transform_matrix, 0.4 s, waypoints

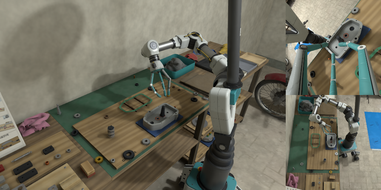R 396 19 152, -55 33 -77, 81 -3 -59, 42, tips 0 -27 200, 24 14 199, -24 14 199. Base. Camera -42 1009 872, 42 -71 -56, -85 -53 3
matrix: 0.216 0.807 -0.550 0.396 0.943 -0.026 0.331 0.019 0.253 -0.590 -0.767 0.152; gripper: 0.042; thumb: 0.000 -0.027 0.200; index: 0.024 0.014 0.199; middle: -0.024 0.014 0.199
base: 0.000 0.000 0.000

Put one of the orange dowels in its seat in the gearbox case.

matrix: 0.383 0.855 -0.350 0.387 0.915 -0.301 0.268 -0.012 0.124 -0.423 -0.898 0.152; gripper: 0.035; thumb: 0.000 -0.025 0.200; index: 0.021 0.012 0.199; middle: -0.021 0.012 0.199
